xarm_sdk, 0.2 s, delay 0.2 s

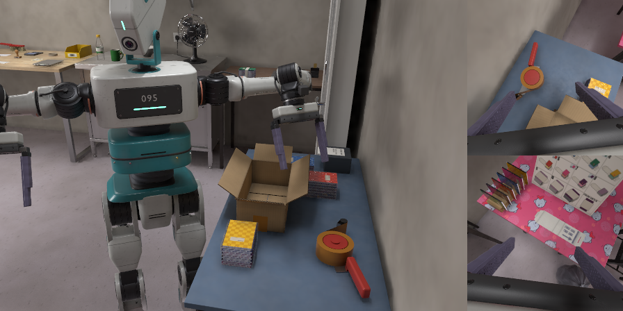R 431 -400 282, 47 -4 -88, -9 -100 0, 128. L 430 401 283, 47 4 -88, 9 -100 0, 128. Base. Camera 1349 -113 773, -87 28 -42, 30 95 1
right.set_servo_cartesian([431.5, -400.4, 281.8, 179.9, -28.1, -5.1])
right.set_gripper_position(850)
left.set_servo_cartesian([429.5, 401.1, 282.8, 180.0, -28.0, 5.0])
left.set_gripper_position(850)
base.move(0.0, 0.0, 0.0)

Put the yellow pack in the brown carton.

right.set_servo_cartesian([432.0, -399.9, 282.1, 179.9, -28.1, -4.6])
left.set_servo_cartesian([428.4, 402.1, 282.1, 180.0, -28.0, 5.0])
base.move(-0.2, 0.0, 11.0)
